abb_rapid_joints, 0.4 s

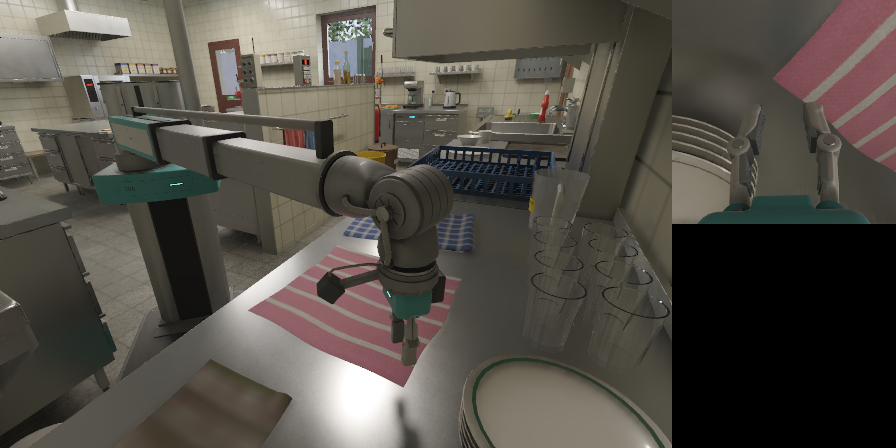R joints -29 250 271 0 -90 -56, 922 492 65, 0 0 -100, -100 8 0, 28. Torso joints 610. Camera 1215 336 376, -89 23 -40, 26 97 -3
MoveAbsJ [-29.4,249.9,271.5,0.3,-90.0,-56.2], vmax, fine, tool0;
g_MoveTo 27.9;
Set_torso [610.2];

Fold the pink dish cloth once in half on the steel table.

MoveAbsJ [-29.3,249.9,271.5,0.3,-90.0,-56.3], vmax, fine, tool0;
Set_torso [597.5];
